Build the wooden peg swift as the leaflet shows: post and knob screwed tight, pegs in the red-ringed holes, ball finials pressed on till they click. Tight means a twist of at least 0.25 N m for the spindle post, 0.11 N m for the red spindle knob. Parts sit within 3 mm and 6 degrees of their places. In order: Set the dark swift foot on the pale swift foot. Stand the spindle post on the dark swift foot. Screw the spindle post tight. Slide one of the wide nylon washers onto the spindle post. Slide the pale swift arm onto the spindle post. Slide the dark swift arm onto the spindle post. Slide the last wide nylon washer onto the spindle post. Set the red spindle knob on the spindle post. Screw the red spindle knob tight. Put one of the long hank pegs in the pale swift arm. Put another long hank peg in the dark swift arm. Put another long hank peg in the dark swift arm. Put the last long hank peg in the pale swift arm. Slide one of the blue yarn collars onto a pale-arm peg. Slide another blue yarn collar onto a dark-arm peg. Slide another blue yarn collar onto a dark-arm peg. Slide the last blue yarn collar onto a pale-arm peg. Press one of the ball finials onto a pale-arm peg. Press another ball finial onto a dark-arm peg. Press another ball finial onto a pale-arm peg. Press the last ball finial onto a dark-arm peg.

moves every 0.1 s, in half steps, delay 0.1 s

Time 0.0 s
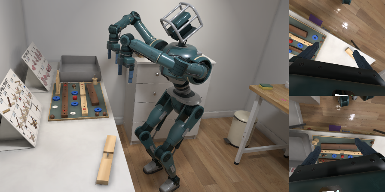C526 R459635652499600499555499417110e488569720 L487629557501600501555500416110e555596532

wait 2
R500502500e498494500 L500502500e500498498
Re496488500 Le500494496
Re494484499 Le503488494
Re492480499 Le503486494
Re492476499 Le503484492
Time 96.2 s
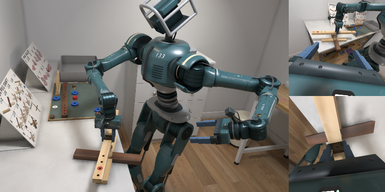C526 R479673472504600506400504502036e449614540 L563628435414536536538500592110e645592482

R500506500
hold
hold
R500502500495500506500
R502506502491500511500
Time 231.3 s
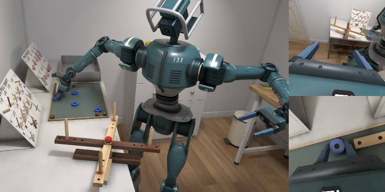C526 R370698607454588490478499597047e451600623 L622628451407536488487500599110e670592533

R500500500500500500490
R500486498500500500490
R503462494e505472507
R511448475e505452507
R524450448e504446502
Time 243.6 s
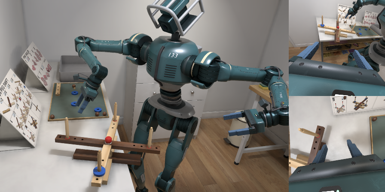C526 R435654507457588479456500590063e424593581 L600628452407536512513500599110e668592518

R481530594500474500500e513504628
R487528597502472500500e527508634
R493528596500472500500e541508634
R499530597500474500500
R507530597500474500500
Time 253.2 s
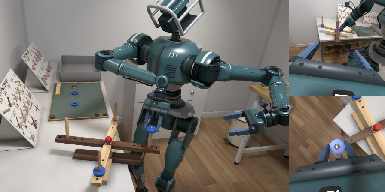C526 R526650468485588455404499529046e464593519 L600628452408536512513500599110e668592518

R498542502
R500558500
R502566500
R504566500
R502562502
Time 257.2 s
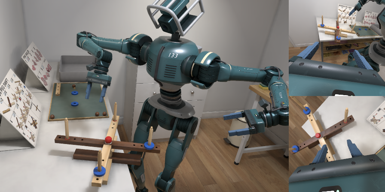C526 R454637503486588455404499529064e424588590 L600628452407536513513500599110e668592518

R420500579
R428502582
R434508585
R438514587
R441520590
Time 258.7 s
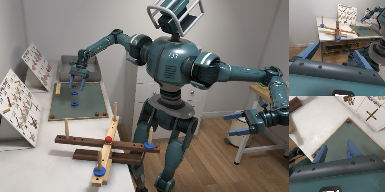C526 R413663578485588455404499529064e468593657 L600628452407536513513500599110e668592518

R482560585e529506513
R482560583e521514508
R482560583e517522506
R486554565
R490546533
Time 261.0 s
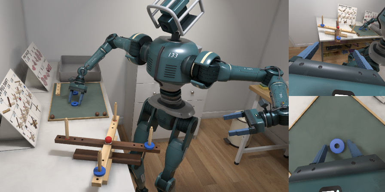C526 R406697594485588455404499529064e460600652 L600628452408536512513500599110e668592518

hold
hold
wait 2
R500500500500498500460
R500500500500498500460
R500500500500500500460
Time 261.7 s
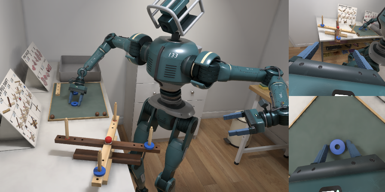C526 R406698593486588455404499529054e458600651 L600628452408536512513500599110e668592518

R500500500500502500460
R498500500500500500490
R500500500500500500490
R500496500500500500490
R500476500e500482502
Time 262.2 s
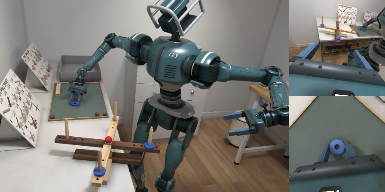C526 R406697593485588455404499529046e458599651 L600628452408536512513500599110e668592518

R501456492e505470507
R508442465e504474504
R513434437e500478502
R515432421e492482497
R516436417
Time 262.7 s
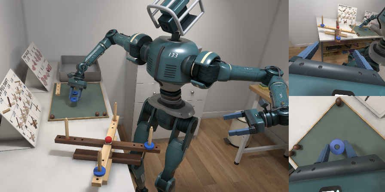C526 R407684584485588455404499529046e459593652 L600628452407536512513500599110e668592518

R516436417
R517436419
R518438417
R518440413
R518440412
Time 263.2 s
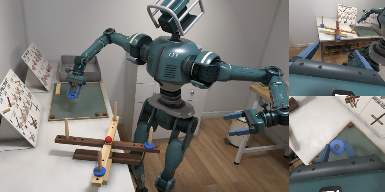C526 R412665559485588455404499529046e452592647 L600628452407536512513500599110e668592518

R518442412
R520442412
R522442412
R520444410
R521450408
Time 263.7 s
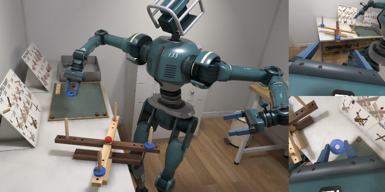C526 R418649534486588455404499529046e439592633 L600628452408536512513500599110e668592518

R521456404
R521464402e452488408 Le502500500
R520478400e459486401
R518490397e466492395
R520498398e474496396
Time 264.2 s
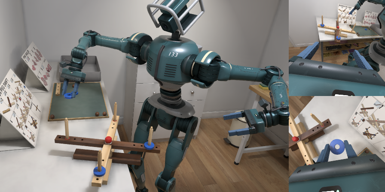C526 R423641510486588455404499529046e428590613 L600628452408536512513500599110e668592518

R522498398e482494395
R524498400e492494396
R523500402e497496401 Le498500500
R521498406
R518500413
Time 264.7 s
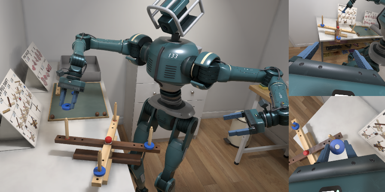C526 R429640480486588455404499529046e425589579 L600628452408536512513500599110e668591518

R513516443
R505522470
R501518490
hold
hold
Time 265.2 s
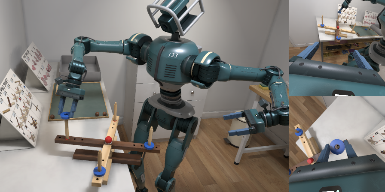C526 R431644471486588455404499529046e426591571 L600628452408536512513500599110e668592518

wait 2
R500508504
R500516504
R498520502
R498518500
R500512500
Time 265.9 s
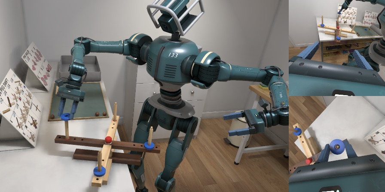C526 R430647472486588455404499529046e426592571 L600628452408536512513500599110e668592518

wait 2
R500500500
hold
R500502500
R500504500
R500510500
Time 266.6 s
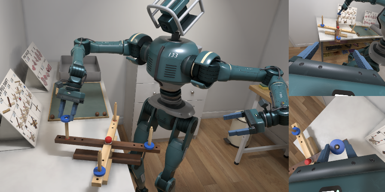C526 R431648472486588455404499529046e426593571 L600628452408536512513500599110e668592518

R500514502
R500512502
hold
hold
hold
R500522498
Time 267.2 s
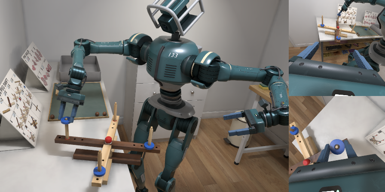C526 R430651472486588455404499529046e426594571 L600628452408536512513500599110e668592518

R500546498
R502562498
R502566500e503520494
R500566500e505524489
R500560498e505526491
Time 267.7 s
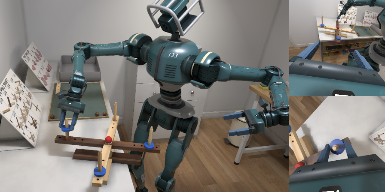C526 R431663472486588455404499529046e426599569 L600628452408536512513500599110e668592518

R502548498
R502534500
R500518500
hold
hold
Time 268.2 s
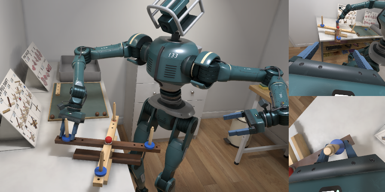C526 R431675472486588455404499529046e427604568 L600628452408536512513500599110e668592518

hold
hold
hold
hold
hold
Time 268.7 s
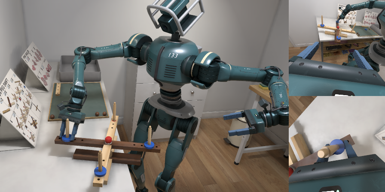C526 R431674472486588455404499529046e427604568 L600628452408536512513500599110e668592518

R500500500500502500518
hold
hold
hold
hold
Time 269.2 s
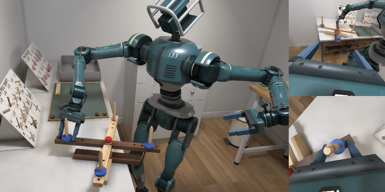C526 R431674472485588455405499530064e427604568 L600628452407536512513500599110e668592518

hold
R502492504
R502472516
R502458532
R496464556
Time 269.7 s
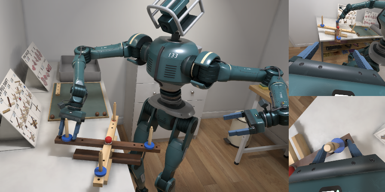C526 R431672473485588455405499530064e427603569 L600628452408536512513500599110e668592518

R487480577
R481494594
R480504602
R480510604
R480510602e512488602
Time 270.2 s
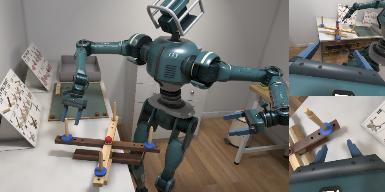C526 R428667495485588455405499530064e424599592 L600628452407536512513500599110e668592518

R480510602e519482599
R480510602
R480510602
R478510604
R478510602
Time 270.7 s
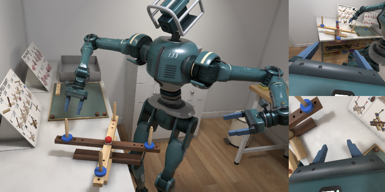C526 R423670523485588455405499530064e431596619 L600628452407536512513500599110e668592518

R480510602
R480508602
R480508602
R480512602
R480512604
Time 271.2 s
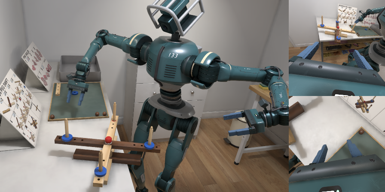C526 R417672554485588455405499530064e449591644 L600628452407536512513500599110e668592518

R478512606e559484549
R478510604e554492538
R476508602500498500500e554496536
R476508604e549500530
R476508602e545508525
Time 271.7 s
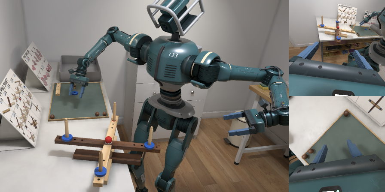C526 R411675580485588455405499530064e462589654 L600628452407536512513500599110e668592518

R478510602e540514521
R478510604e536518518
R476510604e531518512
R476510604e523522509
R478508602e515522506
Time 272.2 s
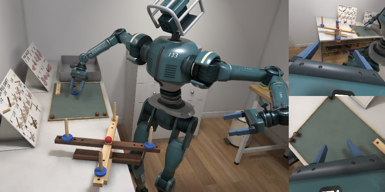C526 R405677608486588455404499529064e473592659 L600628452407536512513500599110e668592518

R478508602e510522503
R478508600e500522498
R480510588e491522495 Le500496500
R482516570e483520492
R485524539e481522492
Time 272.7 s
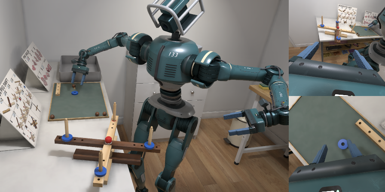C526 R399680637486588454404500529064e473600659 L600628452408536512513500599110e668592518

R490522513e485514492
R494514503502500500500
hold
hold
hold
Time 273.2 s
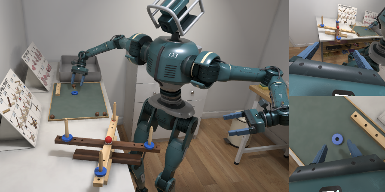C526 R397684641486588455404499529064e471602658 L600628452408536512513500599110e668592518

R497522488
R493546477
R489554475
R489550477
R492538481
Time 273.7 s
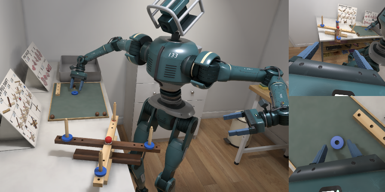C526 R396693636486588455404499529064e467605656 L600628452408536512513500599110e668592518

R497524488
R499512494
hold
R500500500
hold
hold
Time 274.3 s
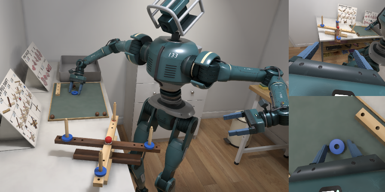C526 R395697634486588455404499529064e465608653 L600628452408536512513500599110e668592518

hold
hold
R502500502
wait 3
R500500500500500500460
R500500500500500500460
R500500500500500500460
